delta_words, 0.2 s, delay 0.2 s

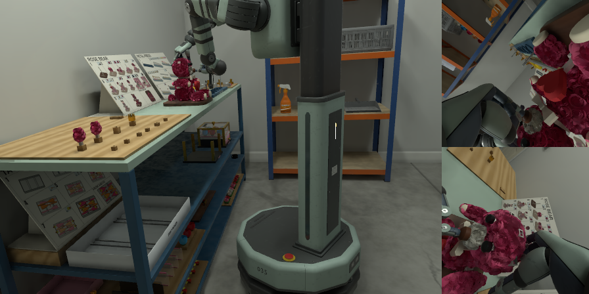R -206 52 1728, -16 97 19, -82 -2 -57, 63, tips 12 -10 103, 10 94 101, 5 36 62, -8 34 55. L -126 81 1674, -89 1 45, -45 3 -89, 0, tips 18 -37 67, 15 -38 104, 5 -37 62, -8 -34 56. Base. Camera 1026, -2 28 96, 100 7 0

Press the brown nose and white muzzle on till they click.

R right 7 down 9 near 4 ccw 2 tipright 1 close 15t500500500i512477508m499501500r500500499 L left 14 up 1 away 2 ccw 1 tipleft 1t500499500i499494502m500500501r500500500 B500500500
